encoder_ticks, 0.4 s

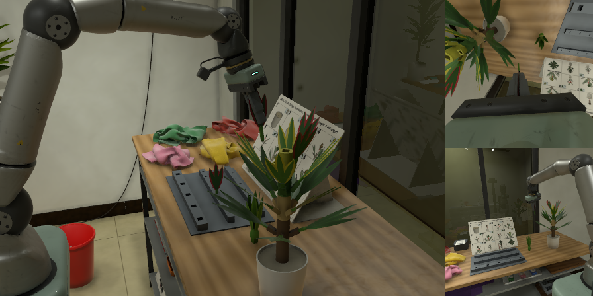R joints -1 17 13 84 -20 65 9, 605 52 368, 31 -19 -93, -13 96 -24, 2. Torso joints 504. Base. Camera 230 -918 703, 26 89 -37, 96 -29 -2
2038,2242,2194,3005,1817,2789,2153,2,504,0,0,2048

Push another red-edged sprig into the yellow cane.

2112,2177,2169,3018,1818,2804,1989,0,504,0,0,2048
